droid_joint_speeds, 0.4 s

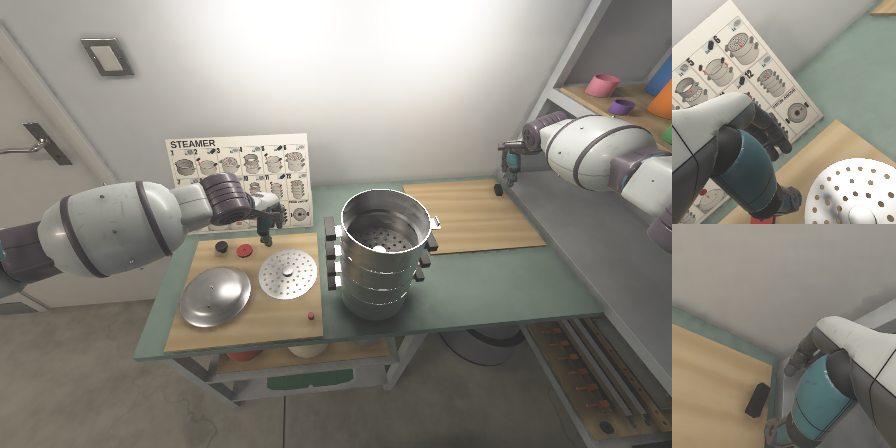R joints 91 52 -80 44 63 -45 19, 878 -726 97, -8 -19 -98, 94 -34 -1, 42, tips 21 15 153, 21 101 155, 9 54 92. L joints 89 46 -86 110 40 -61 59, 713 99 106, 0 0 -100, -97 26 0, 48, tips 21 -24 154, 33 -92 155, 9 -92 154. Torso joints 496. Base. Head -8 47. Camera 185 -11 682, 67 -9 -73, -14 -99 0

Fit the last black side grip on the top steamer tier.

[-0.03, -0.11, 0.04, -0.25, 0.08, 0.08, -0.17, 0.65, 0.000, 0.000, 0.000, 0.000, 0.000, 0.000, 0.000, 0.000, 0.000, 0.00, 0.00, 0.00, 0.00, 0.00, 0.00, 0.00, 0.60, 0.000, 0.000, 0.000, 0.000, 0.000, 0.000, 0.000, 0.000, 0.000, 0.000, 0.000, 0.000, 0.000, 0.00, 0.00]
